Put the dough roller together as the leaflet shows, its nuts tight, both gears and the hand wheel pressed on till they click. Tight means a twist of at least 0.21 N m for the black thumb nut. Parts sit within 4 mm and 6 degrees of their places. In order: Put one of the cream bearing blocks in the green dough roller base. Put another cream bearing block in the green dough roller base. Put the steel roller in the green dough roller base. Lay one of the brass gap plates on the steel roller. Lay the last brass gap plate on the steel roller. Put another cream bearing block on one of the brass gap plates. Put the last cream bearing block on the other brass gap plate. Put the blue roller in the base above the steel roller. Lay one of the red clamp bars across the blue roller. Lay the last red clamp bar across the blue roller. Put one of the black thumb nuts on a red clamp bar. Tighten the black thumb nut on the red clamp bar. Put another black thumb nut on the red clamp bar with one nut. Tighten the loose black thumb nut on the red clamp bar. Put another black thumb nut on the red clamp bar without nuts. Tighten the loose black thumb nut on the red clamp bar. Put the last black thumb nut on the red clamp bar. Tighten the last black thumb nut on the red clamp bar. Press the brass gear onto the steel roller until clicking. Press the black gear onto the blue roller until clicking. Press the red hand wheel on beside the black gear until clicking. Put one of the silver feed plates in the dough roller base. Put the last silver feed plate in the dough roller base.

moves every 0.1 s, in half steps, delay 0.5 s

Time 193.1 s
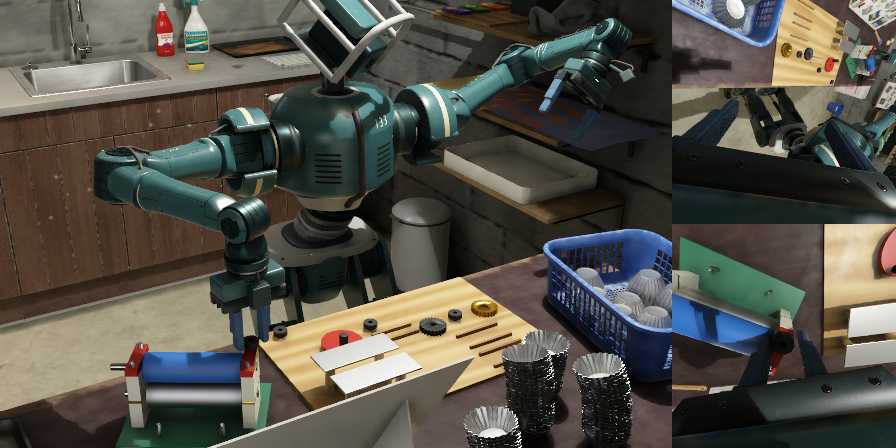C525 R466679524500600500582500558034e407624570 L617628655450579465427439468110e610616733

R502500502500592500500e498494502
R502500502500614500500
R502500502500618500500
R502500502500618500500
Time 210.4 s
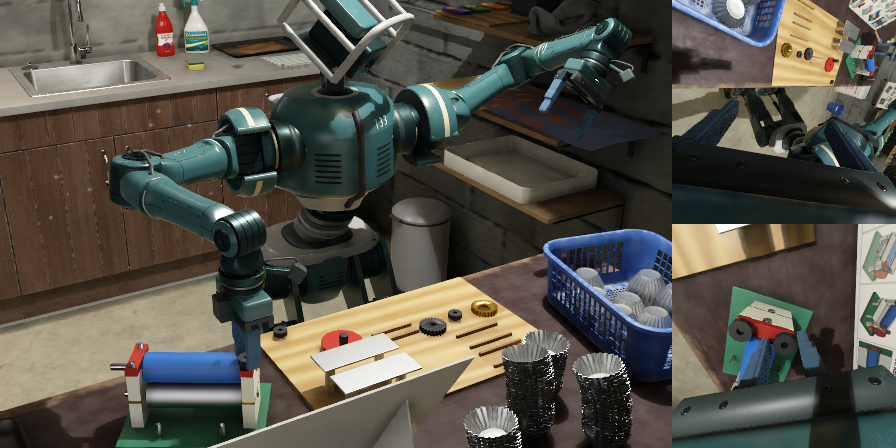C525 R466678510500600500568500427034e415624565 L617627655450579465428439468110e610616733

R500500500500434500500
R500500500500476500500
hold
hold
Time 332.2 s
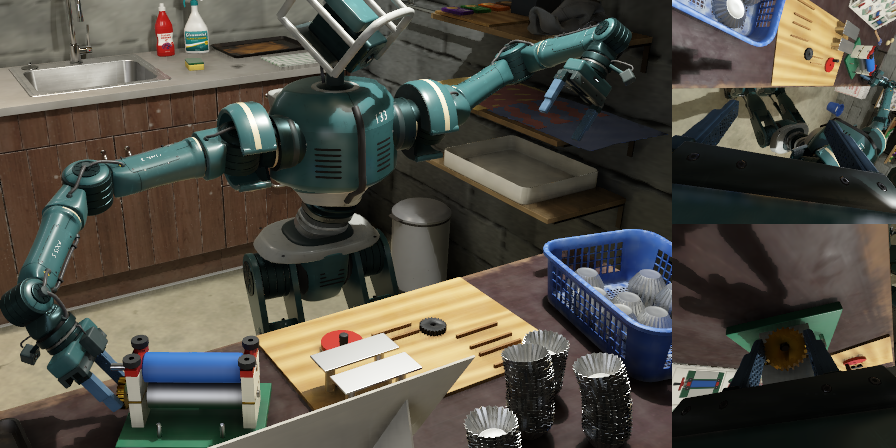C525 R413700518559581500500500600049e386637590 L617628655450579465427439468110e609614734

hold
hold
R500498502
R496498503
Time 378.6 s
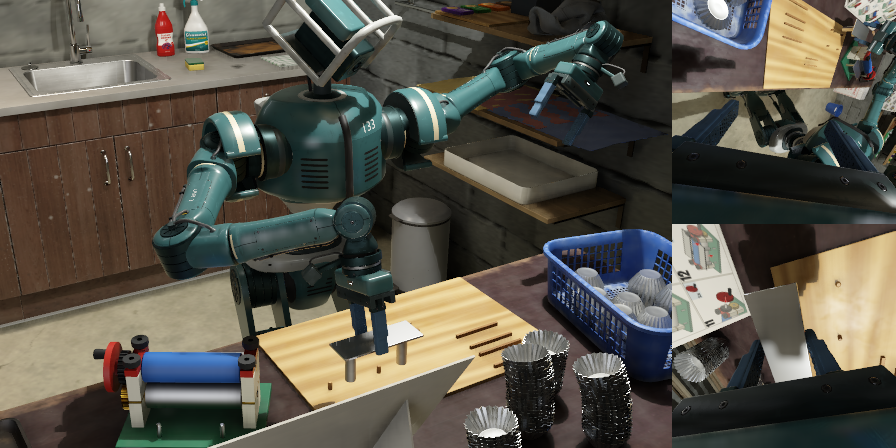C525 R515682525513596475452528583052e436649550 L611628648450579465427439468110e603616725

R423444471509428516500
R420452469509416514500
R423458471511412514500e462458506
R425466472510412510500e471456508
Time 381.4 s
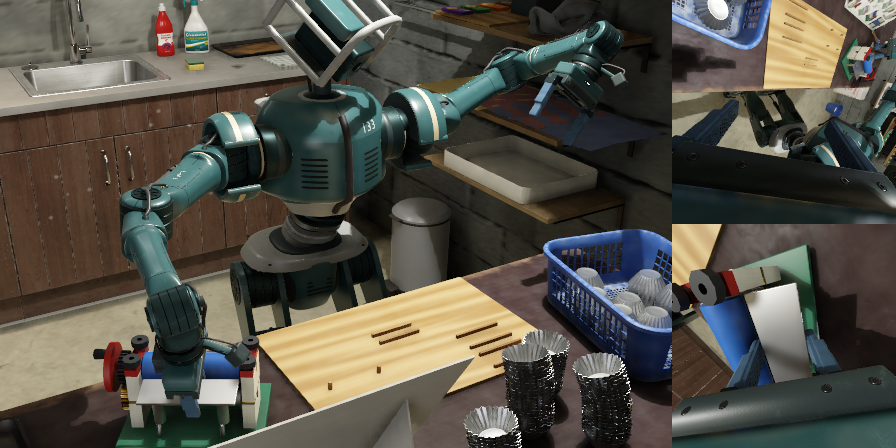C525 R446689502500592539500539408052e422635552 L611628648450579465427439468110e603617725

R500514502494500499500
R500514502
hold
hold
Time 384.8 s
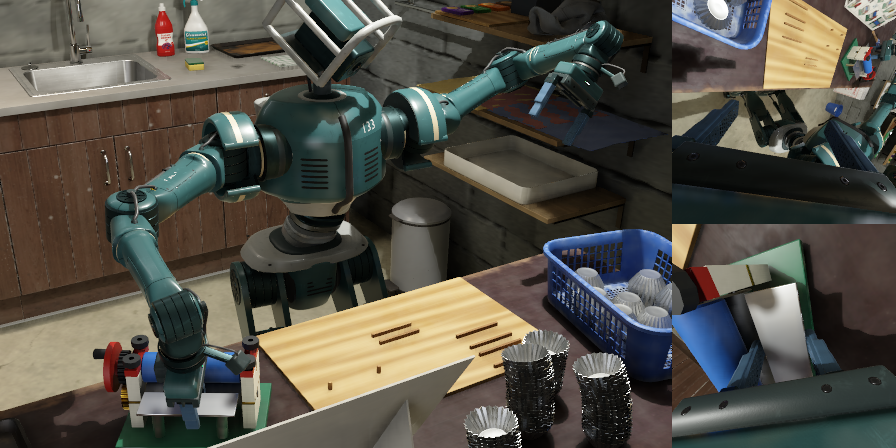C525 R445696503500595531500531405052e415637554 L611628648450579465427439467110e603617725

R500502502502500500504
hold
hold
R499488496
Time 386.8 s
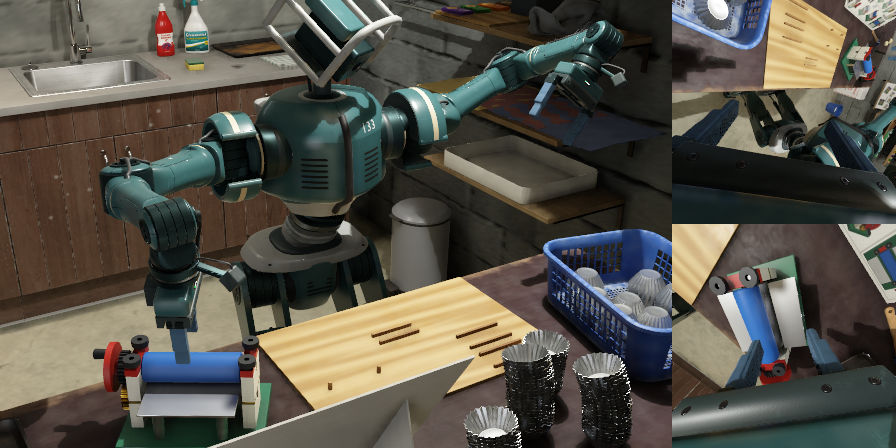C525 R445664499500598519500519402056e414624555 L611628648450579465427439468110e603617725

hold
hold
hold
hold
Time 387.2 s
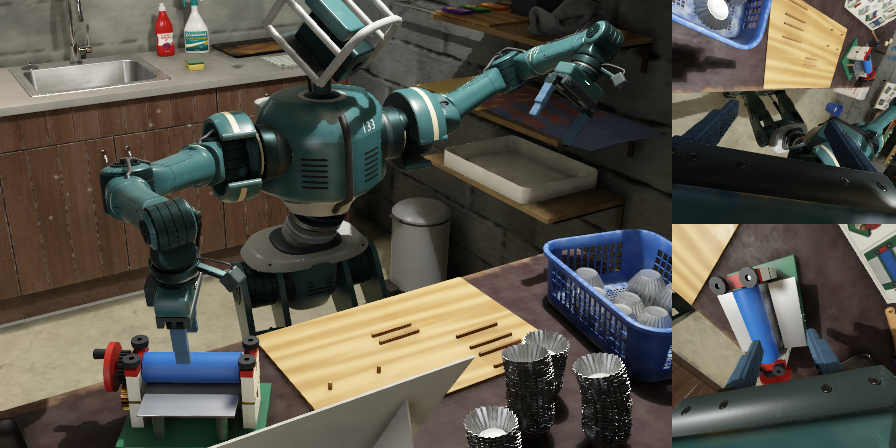C525 R445664499500598519500519402056e414624555 L611628648450579465427439468110e603617725

hold
hold
hold
hold
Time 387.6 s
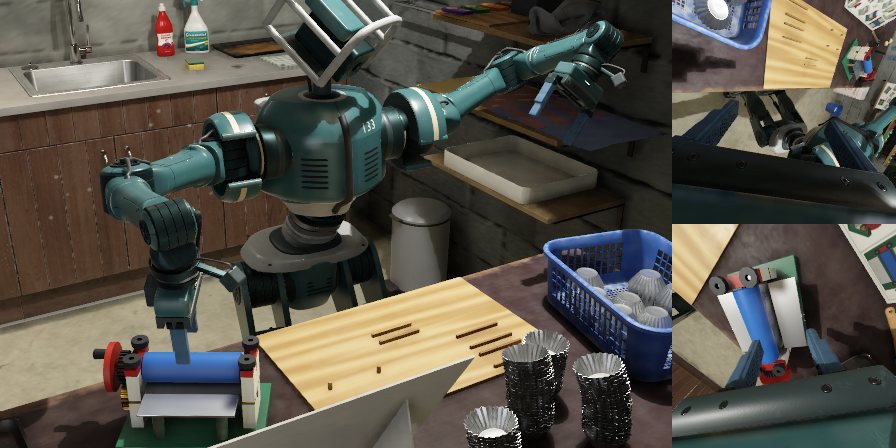C525 R445664499500598519500519402056e414624555 L611628648450579465427439468110e603617725

done
